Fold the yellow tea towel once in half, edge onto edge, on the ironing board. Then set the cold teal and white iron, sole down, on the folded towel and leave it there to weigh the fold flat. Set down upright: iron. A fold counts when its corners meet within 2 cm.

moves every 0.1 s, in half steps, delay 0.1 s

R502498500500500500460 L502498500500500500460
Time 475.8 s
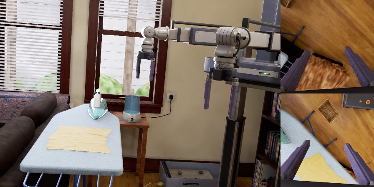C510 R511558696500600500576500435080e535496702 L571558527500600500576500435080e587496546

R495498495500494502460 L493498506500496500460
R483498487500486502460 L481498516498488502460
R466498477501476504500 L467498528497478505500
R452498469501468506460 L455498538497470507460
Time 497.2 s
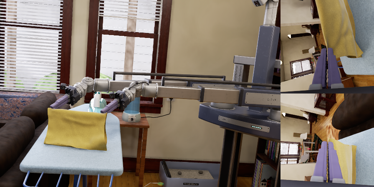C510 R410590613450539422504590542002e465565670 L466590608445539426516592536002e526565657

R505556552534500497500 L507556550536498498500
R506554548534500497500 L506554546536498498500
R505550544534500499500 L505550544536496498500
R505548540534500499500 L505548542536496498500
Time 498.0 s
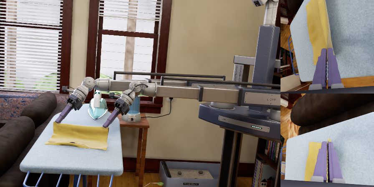C510 R412611632453572449507560579002e465565671 L468611627450572452516562577002e525565658

R506532546534502499500 L506532546536496496500
R507528552532500497500 L507528550534496497500
R507518552524500497500 L507518550526500496500
R504508546516500499500 L506510546514502497500
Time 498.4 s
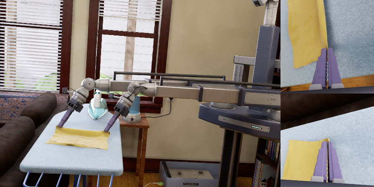C510 R413617642455583467508541591002e465565671 L468617637453583470514541590002e524565657

R504502528 L504504530506502499500
R503498512
hold
hold
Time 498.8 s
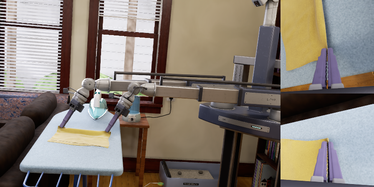C510 R413619647455584471508536593002e465565672 L469618642453584474516537592002e524565659

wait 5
R502496500502500500520 L502496500500500500520
hold
hold
hold
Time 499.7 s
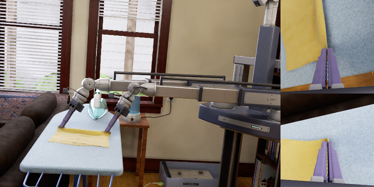C510 R413619647455585471508536593002e465565672 L469618641453584474516537591002e524565659

hold
hold
hold
hold
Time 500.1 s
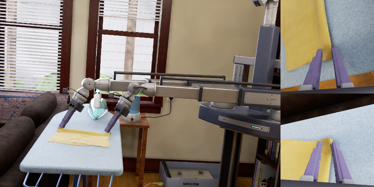C510 R413619647455585471508536593022e465565672 L469618641453584474516537592022e524565659

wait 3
R502494500 L502496500
R502486500e502492500 L502488500e500492500
R502474500e502480500 L502476500e500480498
R502468500e500474500 L502470500e500474498
R504476499e500480500 L502478500e500480500
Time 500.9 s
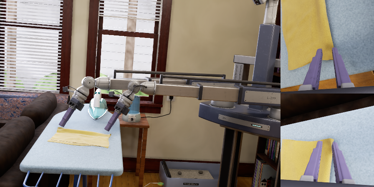C510 R413615647455585471508536593022e465562672 L469615641453584474516537592022e524562659

hold
L502496500
hold
hold
R504498481504496501478 L504500481506498501478
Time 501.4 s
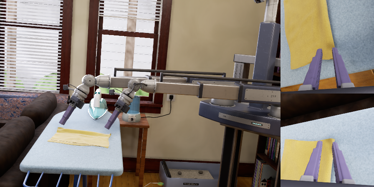C510 R413614647455585471508536593022e465561672 L469614641453584474516537591022e524561659

R508500459511492502500 L508504459512496499500
R511504436517488504500 L510508434518492498500
R512504424523484503500 L509508420522490499500
R512504415526482505500 L508506412527488500500
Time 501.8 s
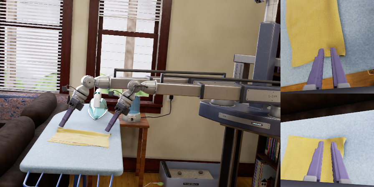C510 R415616635456587477500525597007e466561659 L470616630455587482511526596005e524561645

R510502414526484505500 L506504413527490502500
R508500416524484505500 L502502414525490503500
R505498419522484507500 L498498415526490505500
R503496430520488506500 L496496427522492506500
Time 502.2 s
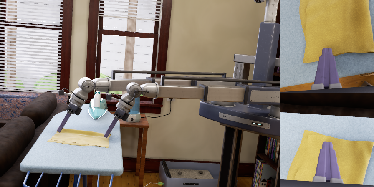C510 R416616618455588487488508599000e466561638 L470617612455589495504507600000e523561622

R503496446515492505500 L496494446515494505500
R502494473509496502500 L498494472509498502500
R502494491
hold
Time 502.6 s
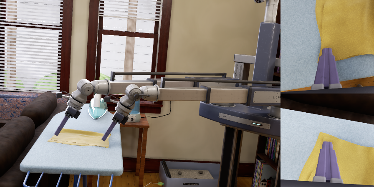C510 R416616611453588492484500599000e467561628 L469616604453588501502499600000e522561612

hold
L504496499
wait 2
R504496499 L504496501
hold
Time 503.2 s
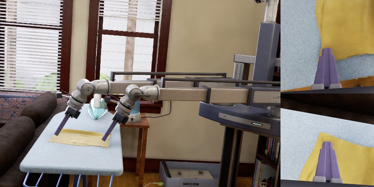C510 R416616611453588492484500599000e467561628 L469616604453588501502500600000e523561612

hold
L502496500
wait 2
R502496502
R502498502 L502498500
L502500500
R502502500 L502502500
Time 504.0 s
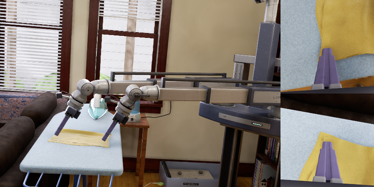C510 R416617611454588492484500599000e467561628 L469617604453588501502500600000e523561612

R502502500 L502504502
R502504500 L502504502
R502504500 L504504501
R502504500 L504506499
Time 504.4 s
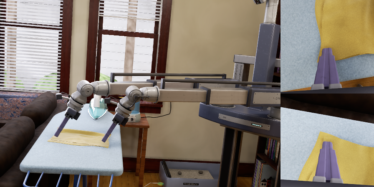C510 R416618611454588492484500599000e467563628 L469618605453588501502500600000e523563612

R502506502 L502506500
R504506501 L502506500
R504506501 L502506500
R502506500 L502506500
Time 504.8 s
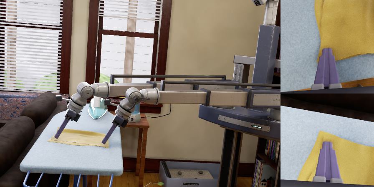C510 R416620611454588492484500599000e467565628 L469620604453588501502500600000e523565612

R502506500 L502508500
R502506500 L502508502
R502506500 L502506502
R502496500e500498500 L502496500e500498500
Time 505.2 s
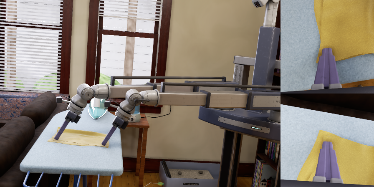C510 R416622611453588492484500599000e467567628 L469622604452588501501500600000e523567612

hold
hold
hold
hold
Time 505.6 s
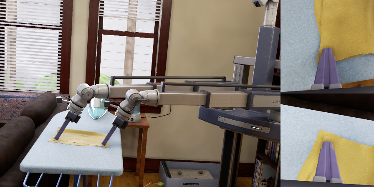C510 R416622611453588492484500599000e467566628 L469622604453588501502500600000e523566612

hold
R502498500 L502498500
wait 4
L502500500
hold
hold
hold
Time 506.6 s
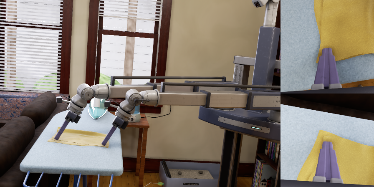C510 R416622611453588492484500599000e467566628 L469622604453588501502500600000e523566612

R499498496 L498500502
R494498493 L495500507
R491498488 L492500512
R489500486 L489500515
R489500488 L487498515
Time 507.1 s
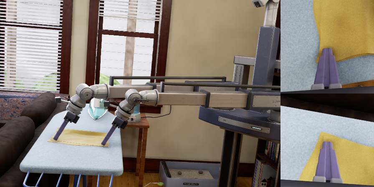C510 R414622609453588492484500599000e465566626 L468622606453588500501500600000e522566613

R492498490 L488498513
R492498491 L493500508
hold
hold
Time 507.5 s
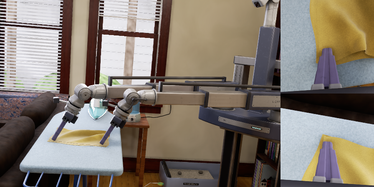C510 R413622608453588492484500599000e464566625 L467622607453588501501500600000e520566614

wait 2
R499496496 L500496502
R499488496e498490498 L500488502e500490500
R499476496e498478498 L500476500e500478500
R500462500e500466500 L502462500e500466498
R502450502e502458502 L502452500e502458500
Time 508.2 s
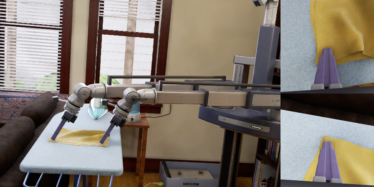C510 R413619607454588492484500599000e464562625 L466619607453588501502500600000e520562615

R502440502e507454503 L502442502e504454501
R504436499e511452502 L502436502e508452500
R504436499e508454500 L504438499e508454500
R502438500e504454501 L504440499e504454499
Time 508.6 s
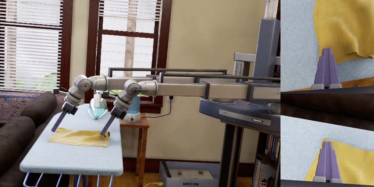C510 R413609607452587492484500599000e465552625 L466609608452587501502500600000e521552615

R502442500e502454502 L502442500e502454500
R502440502e502454502 L502440502e502454502
R502440502e502454502 L502440502e502454500
R502440502e502454502 L504442501e502454500
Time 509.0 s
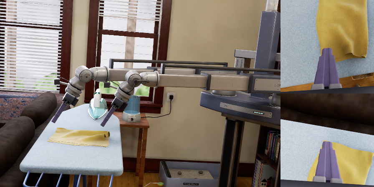C510 R413599608452587492484500599000e465542626 L466599607451587501502500600000e521542615

R502440500e502454500 L502440500e502454500
R504442499e502454500 L502442500e500454500
R504442499e502454500 L502442500e500454500
R504442499e502454500 L504442499e500454500
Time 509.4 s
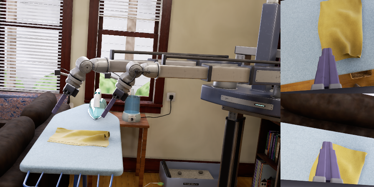C510 R413589607452587492484500599000e465532625 L466589607451587501502500600000e521532615

R502442502e502454502 L504442501e502454500
R502440502e502454502 L504440501e502454500
R502440502e502454502 L502442500e500454500
R504448499e498454498 L502450500e494454499
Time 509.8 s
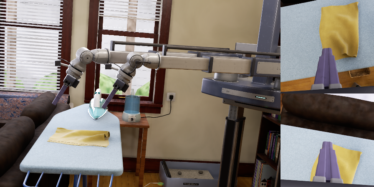C510 R413579608452587492484500599000e465522626 L466579607451587501502500600000e521522615

R502460500e493460497 L502460500e492460500
R502474500e496476499 L502476502e496476501
hold
hold
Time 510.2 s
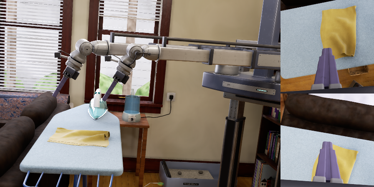C510 R413572608453588492484500599000e464517625 L466572607453588501502500600000e520517615

hold
hold
R507498525498506498540 L504496501
R511500551497514495540 L506496501
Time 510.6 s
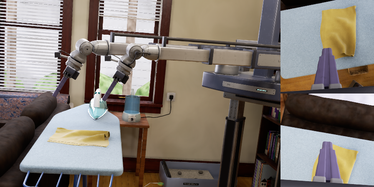C510 R413573609454588492485501599000e464517626 L466573607453588501502500600000e520517615

R516502583494522493540 L509496502
R519504598494528491540 L511496502
R523506608494530489540 L511496502
R524506609494532489540 L511496502
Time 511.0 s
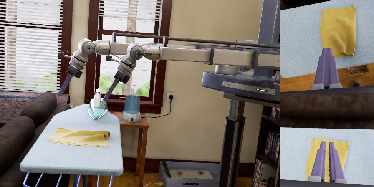C510 R416574628459591497504506600016e465517641 L468573608453588501501500600000e522517615

R523504608492532490540 L509496502
R523504606492532490540 L509496502
R523504608494532489540 L509496502
R525504607494532489500 L511496502
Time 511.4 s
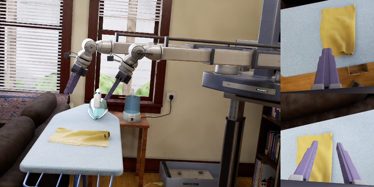C510 R421576650465594500527510596052e466517659 L469572608453588501502500600000e523517615

R525504605494534489500 L511496502
R525504607494534489500 L511496502
R527502605494534489500 L511496502
R527502605494536491500 L511496502
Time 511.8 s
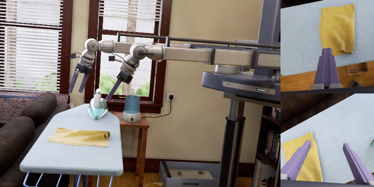C510 R426577672473596502550512586074e467517677 L471572609453588501502500600000e524517616

R527502605496536491500 L511498502
R526502603496536491500 L509498502
R526502601494534489500 L509498502
R527502598494534491500 L509496504
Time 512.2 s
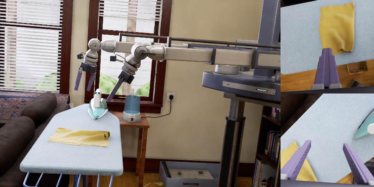C510 R431579693480598504571511570074e469517695 L472572609453588501502500600000e526517616

R527500598494536491500 L511496504
R527500596494536491500 L511496502
R525500597496536491500 L510496500
R526498593496536491500 L509498502
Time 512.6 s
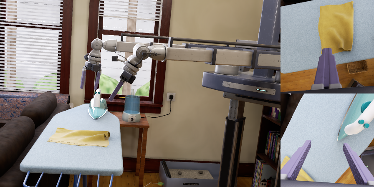C510 R437579714488599504587509548074e470517713 L474572610453588501502500600000e528517617

R526498591496536491500 L509498502
R526498593494536491500 L509496502
R524498591494536491500 L511496502
R523496587496534491500 L509496502
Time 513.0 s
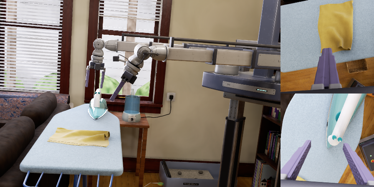C510 R442580733495600502597504524074e470517730 L475572610453588501502500600000e529517617

R520496571496528493500 L508498500
R516496554497522495500 L506498501
R510496528499512496500
hold
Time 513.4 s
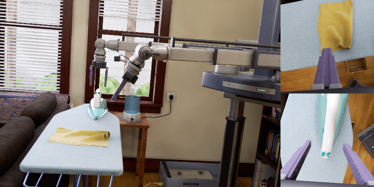C510 R445580744500600500600500508074e470517741 L476572611453588501502500600000e530517617

R502496500
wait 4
R502496498
hold
hold
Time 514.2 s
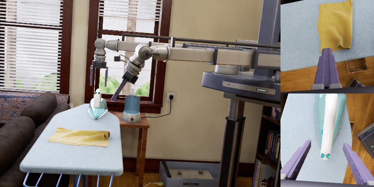C510 R445580744500600500600500508074e470517741 L476572611453588501502500600000e530517617

hold
R502500500 L502502500
R502512500e498516500 L502514500e500516500
R502530500e498532500 L502532500e498532500
R502546500e498544500 L502546500e496544501
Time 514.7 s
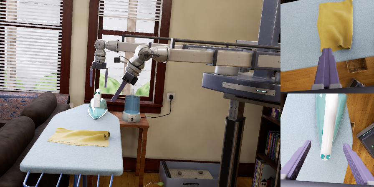C510 R445583744500600500600500508074e470520741 L476576611453588501502500600000e530520617

R502556498e498548500 L502556500e492548500
R502556498e498548500 L502556500e492548500
R502554500e498546500 L502554500e494546499
R502548500e498546502 L504546499e502546500
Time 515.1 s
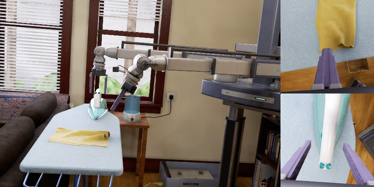C510 R444594744500600500600500508074e470530741 L476586611455589501502500600000e529530617

R502534500e498538502 L504532499e506538501
hold
hold
hold
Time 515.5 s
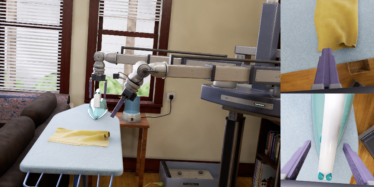C510 R444598744500600500600500508074e470535741 L476591611453588501502500600000e530535617

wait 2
R502496500500500500460
R502496500500500500460
R502496500500500500460
hold
R502496500500500500460
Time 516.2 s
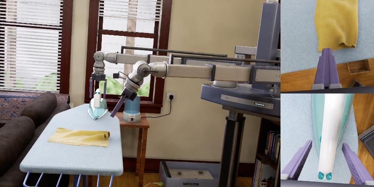C510 R444598744500600500600500508060e470535741 L476591611453588501502500600000e530535617

R502496500500500500460
R502496500500500500460
R502496500500500500460
R502496500500500500467
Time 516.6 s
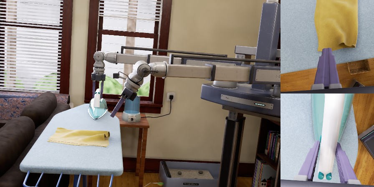C510 R445598744500600500600500508030e470535741 L476591611453588501502500600000e530535617

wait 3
R502494500 L502494500
R502482500e500486500 L502482500e498486500
R502464500e500468500 L502464500e498468500
R504448499e500456500 L504450499e500456500
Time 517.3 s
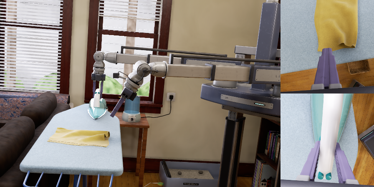C510 R444597744500600500600500508029e470532741 L476589611453588501502500600000e530532617

R506436499e500452500 L504446499e498452500
R504446499e500460500 L504454499e498460500
R502462500 L504472499
hold
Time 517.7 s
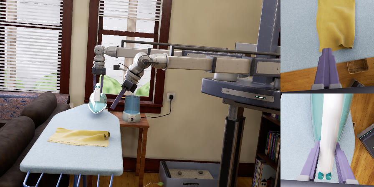C510 R444587744500600500600500508029e470524741 L476580610453588501502500600000e530524617

hold
R504488499
hold
hold
R503486485500496502500
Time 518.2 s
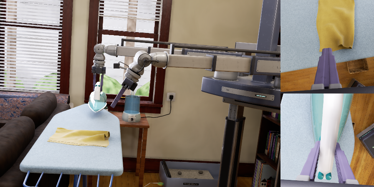C510 R444588744500600500600500508029e470524741 L476580610453588501502500600000e530524617

R502486471500490502500
R502486451500484500500
R501486438500480500500
R498486423500474500500
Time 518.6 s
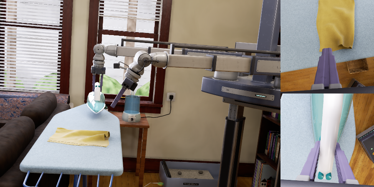C510 R444588735500600500598500519029e469524733 L476580610453588501501500600000e530524617

R497486411500470500500
R498486404500468500500
R498486404500468500500
R498486404500468500500
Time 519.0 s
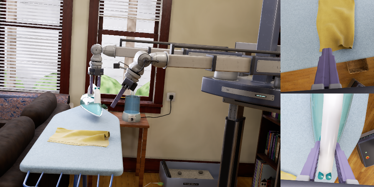C510 R442588716500600500592500540029e468524717 L476580610453588501502500600000e530524617

R500486404498468500500
R500486404498468502500
R498486406500470502500
R498486404500468500500
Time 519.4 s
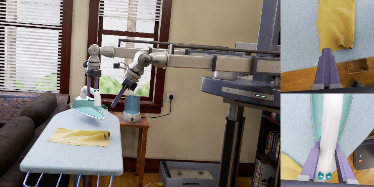C510 R441588697500600500580500560029e467524700 L476580610453588501502500600000e530524617

R500486404500468500500
R500486404498468500500
R500486404500468500500
R499486402500468500500
